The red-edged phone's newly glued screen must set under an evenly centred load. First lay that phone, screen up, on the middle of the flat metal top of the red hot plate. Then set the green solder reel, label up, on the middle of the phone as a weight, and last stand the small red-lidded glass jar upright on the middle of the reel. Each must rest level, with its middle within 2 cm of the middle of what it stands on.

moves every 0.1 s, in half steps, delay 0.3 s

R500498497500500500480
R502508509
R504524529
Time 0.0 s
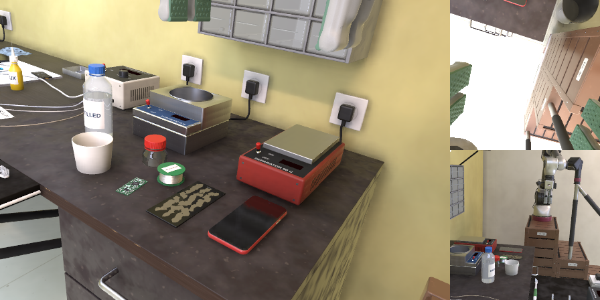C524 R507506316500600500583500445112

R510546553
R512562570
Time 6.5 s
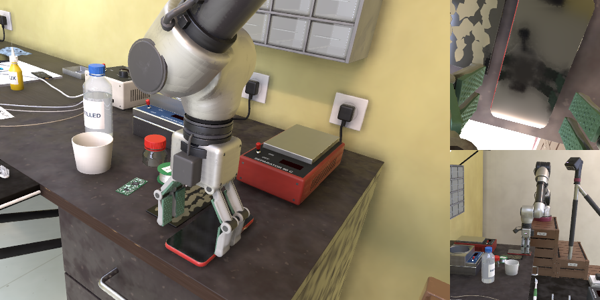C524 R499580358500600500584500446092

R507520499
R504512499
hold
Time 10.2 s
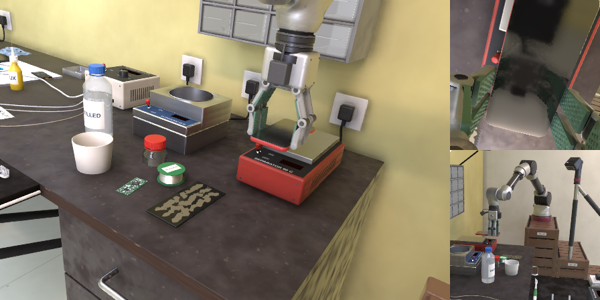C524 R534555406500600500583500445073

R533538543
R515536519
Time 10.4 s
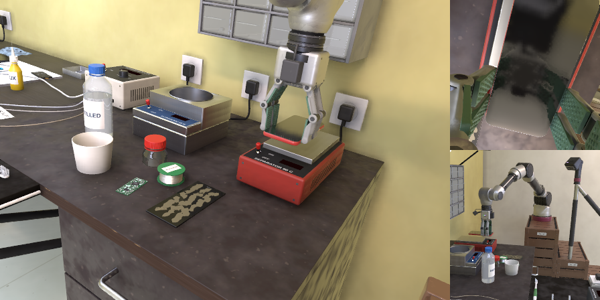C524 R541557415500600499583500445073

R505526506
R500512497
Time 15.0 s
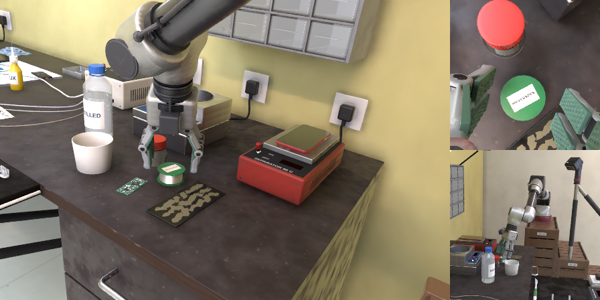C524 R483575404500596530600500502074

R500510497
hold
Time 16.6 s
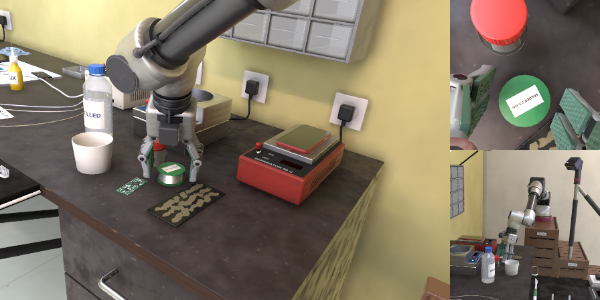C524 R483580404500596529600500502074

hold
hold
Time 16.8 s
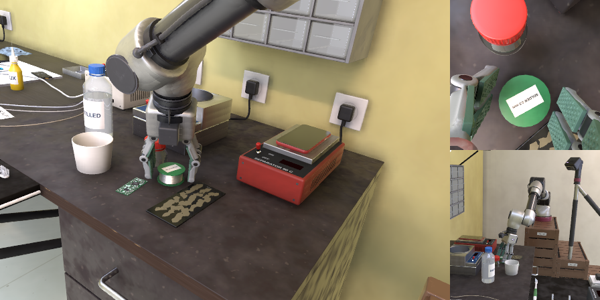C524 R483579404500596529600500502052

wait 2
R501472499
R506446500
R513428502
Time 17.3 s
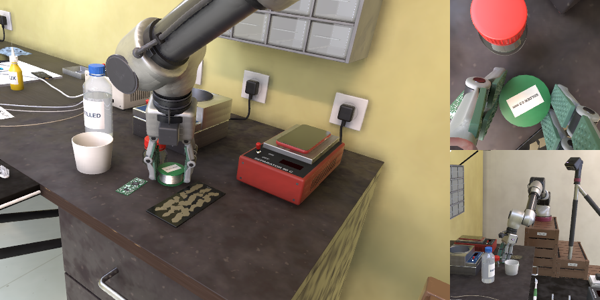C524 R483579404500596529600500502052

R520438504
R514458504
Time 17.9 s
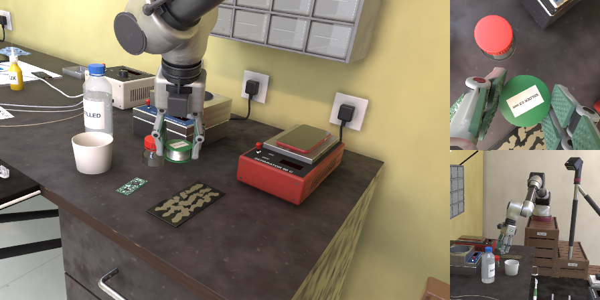C524 R486567405499596529600500502052

R514480504
R531462510
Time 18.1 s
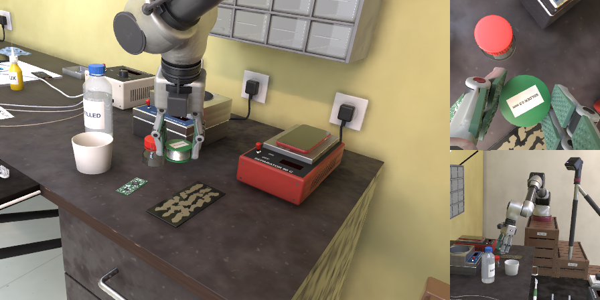C524 R486567405499596529600500502052

R556444520
R574442525
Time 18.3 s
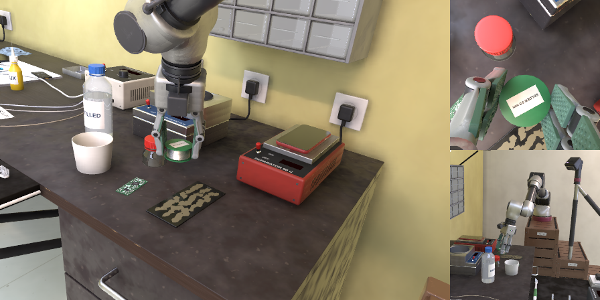C524 R487566405499596529600500502052

R590452531
R595464533
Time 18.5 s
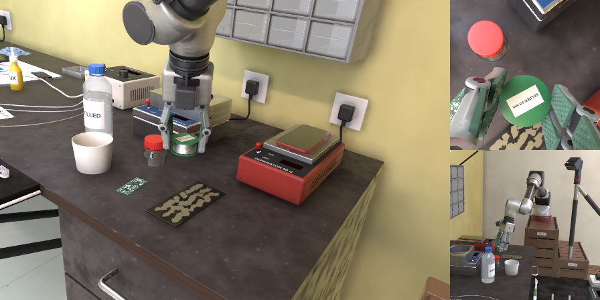C524 R491561407499596530600500502052

R599476535
R600482536
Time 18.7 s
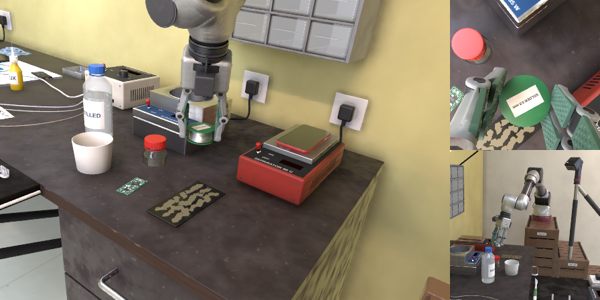C524 R498557409499596529600501502052

R603488536
R602492535
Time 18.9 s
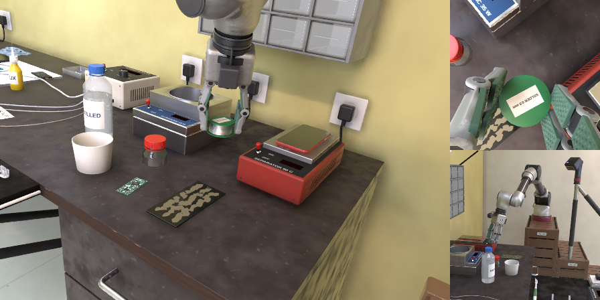C524 R510554414499596529600500502052

R602494535
R600498536
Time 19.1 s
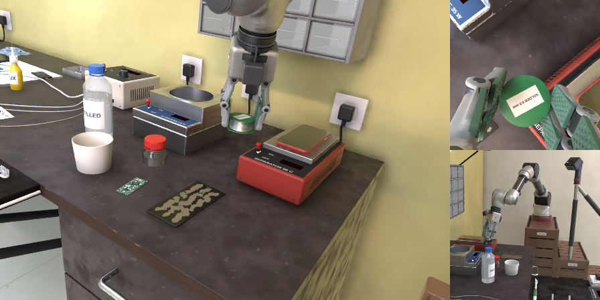C524 R520553418499596529600500502052

R597500536
R592504533
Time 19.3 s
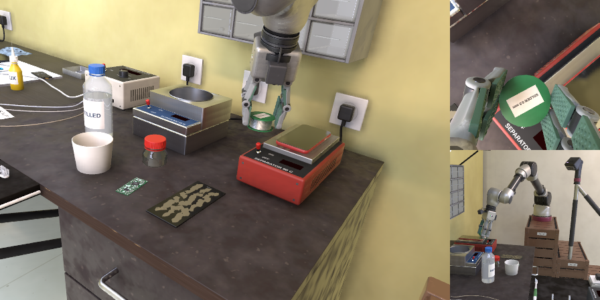C524 R530553422499596529600500502052

R574512525
R554518518
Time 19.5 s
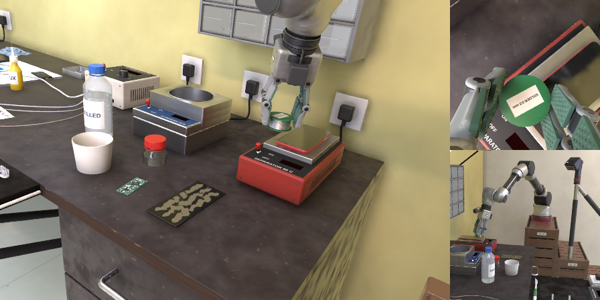C524 R540554426499596529600500502052

R528520507
R511518501
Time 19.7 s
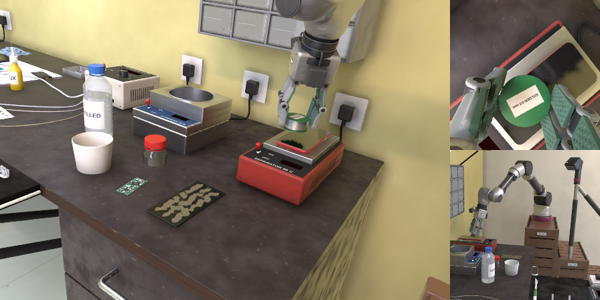C524 R548555429499596529600500502052

R500510497
hold
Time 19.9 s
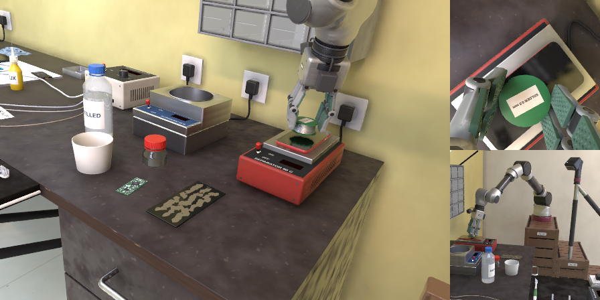C524 R552558430499596529600500502052

R500498497
hold
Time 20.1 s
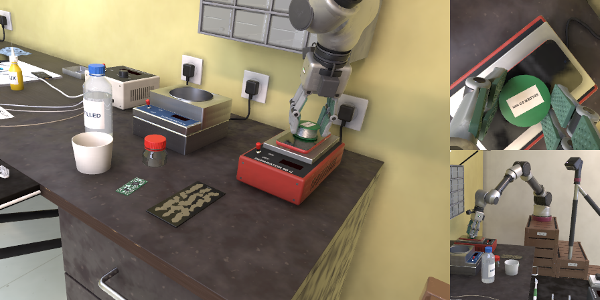C524 R552559430500596529600500502052

hold
R500498497500500500522
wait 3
R500498497
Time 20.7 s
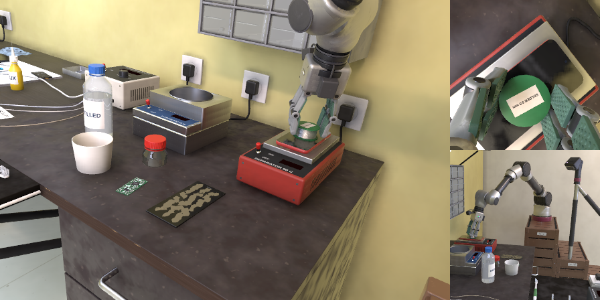C524 R552559430500596529600500502052

hold
hold
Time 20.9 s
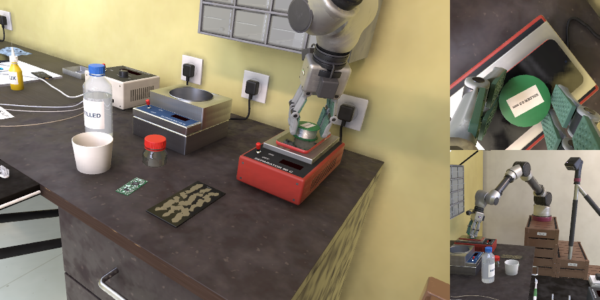C524 R552560430500596529600500502070

hold
R496472498503500500500
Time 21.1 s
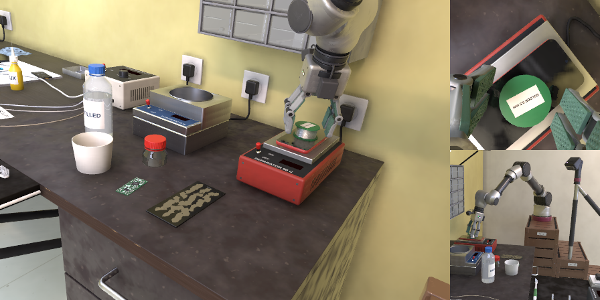C524 R552560430500596529600500502074

R486448496504502502500
R457434491508502500500
R427442488510502499500
R400466485513504499500
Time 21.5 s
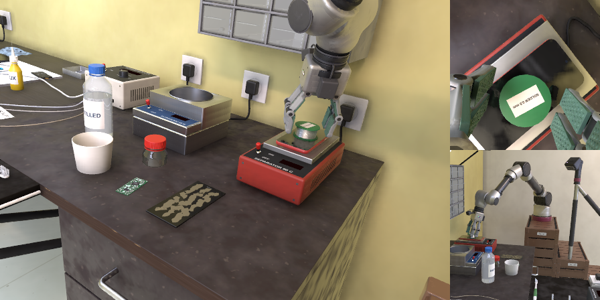C524 R551557430500595530600500502074

R392492485516504499500
R388512483516504499500
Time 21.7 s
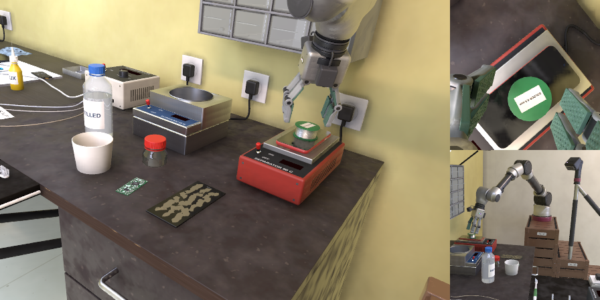C524 R548552430499595532600500501074

R388518483514502501500
R388518483514502501500
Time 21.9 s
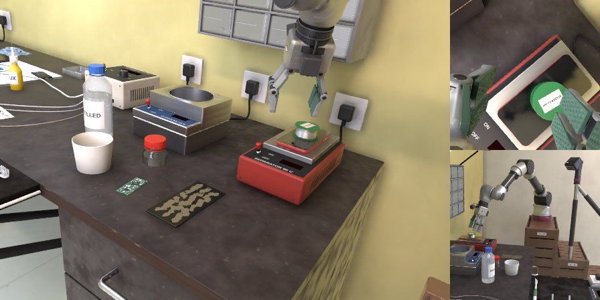C524 R536548428500593537600500499074

R389520482514502501500
R388518483514502501500
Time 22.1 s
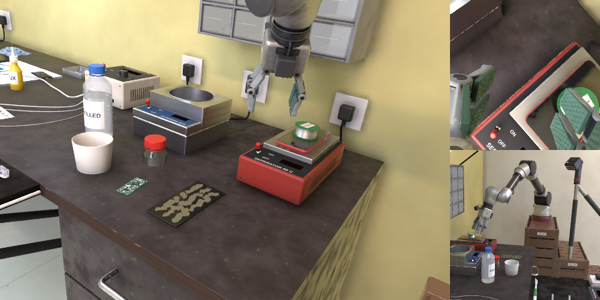C524 R525550427502591541600499498074

R389520485514502501500
R389520485514502501500
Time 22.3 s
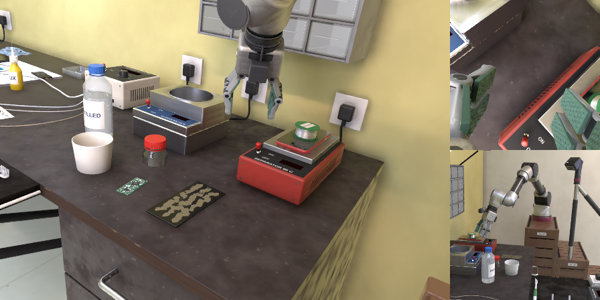C524 R514552425502589546600499497074

R390522483514504501500
R395524485514504501500
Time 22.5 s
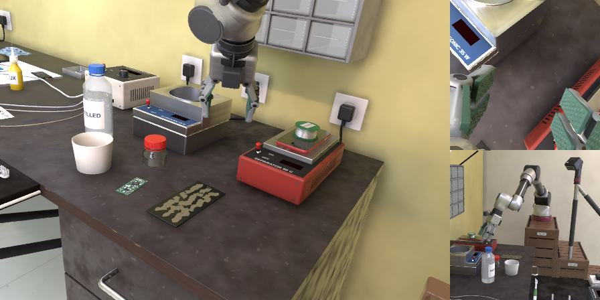C524 R505554424502587548600499496074

R404528487514502501500
R428534489511500501500
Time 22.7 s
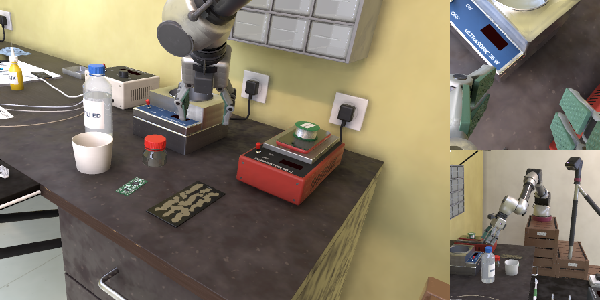C524 R494556423503585552600499495074

R455534492
R479520495504500502500
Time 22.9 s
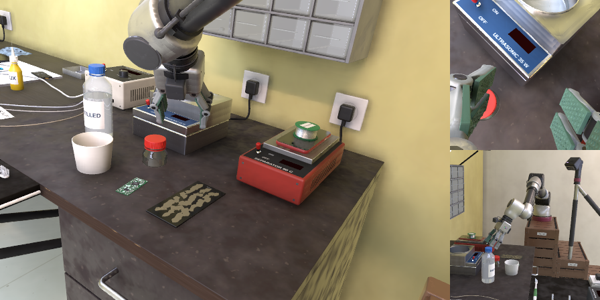C524 R481559421504582557600500493074

hold
hold
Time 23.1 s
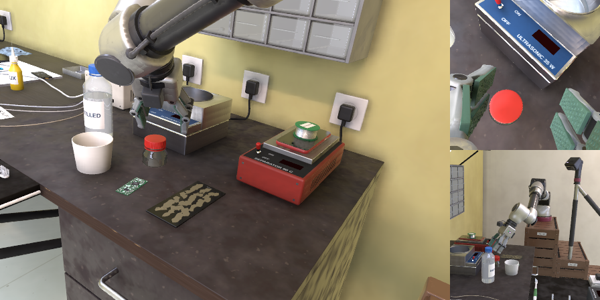C524 R474563420505580559600500493074

hold
R500514497
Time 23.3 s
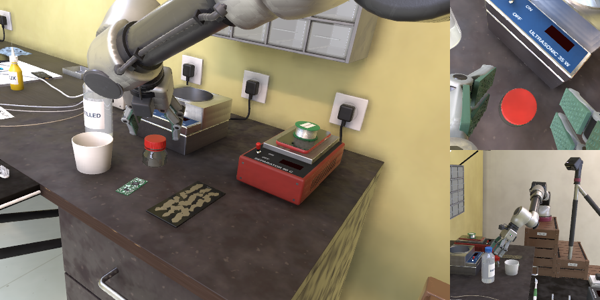C524 R472565420504580560600500493074

R502530496
R502548496
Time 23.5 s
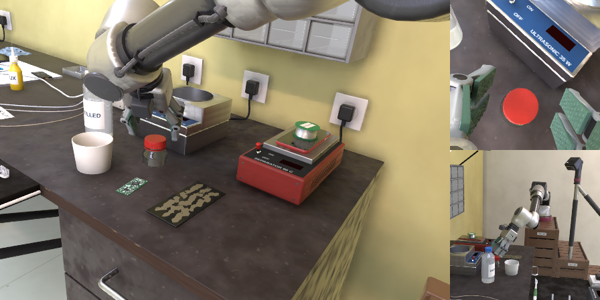C524 R472565420504580560600500493074

R502550496
R502546496
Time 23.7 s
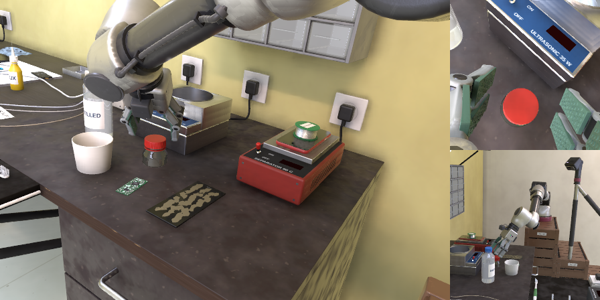C524 R472567420504580560600500493074

R502534496
R500516497
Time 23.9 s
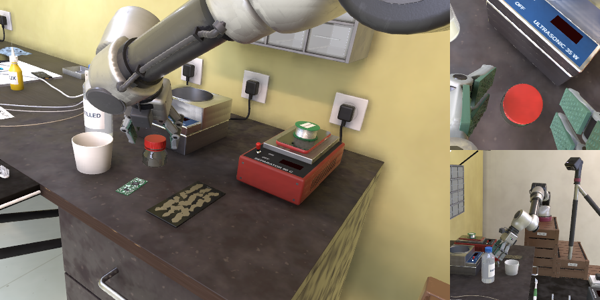C524 R472572420504580560600500493074

hold
hold
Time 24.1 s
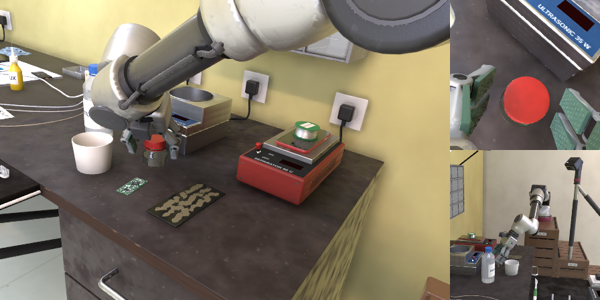C524 R472577420504580560600500493074

hold
R501496499500500500462
